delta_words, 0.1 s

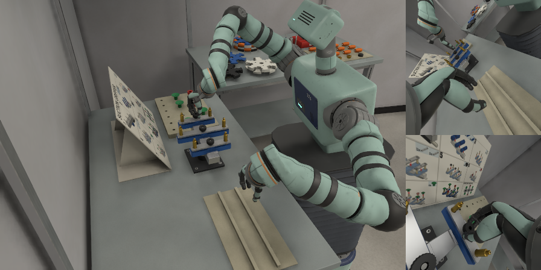R -46 617 996, 0 100 0, -61 0 79, 19, tips 12 23 106, 19 55 106, 4 54 106. L 110 611 584, -1 100 0, 31 0 -95, 36, tips 13 -15 104, 18 -64 105, 3 -63 105. Base. Camera 750, -2 58 81, 100 3 0

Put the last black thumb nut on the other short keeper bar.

R right 0 tipaway 0 close 2t500500500i499499500m500499500 L right 0 open 1t500500500 B500500500
